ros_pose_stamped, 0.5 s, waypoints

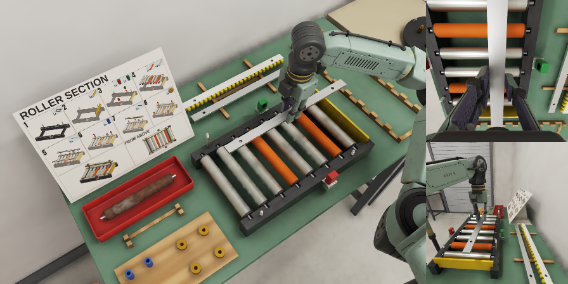R 643 -17 1024, 1 -1 -100, 100 0 1, 24. Base. Camera 236 486 1815, 46 -29 -84, -55 -84 -2
pose: {position: {x: 0.6425, y: -0.0169, z: 1.0241}, orientation: {x: 0.707, y: 0.707, z: 0.001, w: 0.006}}
gripper: {position: 0.0245}
base: {forward: 0.0000, left: 0.0000, turn_left: 0.000}

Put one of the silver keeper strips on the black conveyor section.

pose: {position: {x: 0.5508, y: 0.0074, z: 1.0141}, orientation: {x: 0.706, y: 0.708, z: -0.003, w: 0.001}}
gripper: {position: 0.0115}
base: {forward: 0.0000, left: -0.0001, turn_left: 0.000}
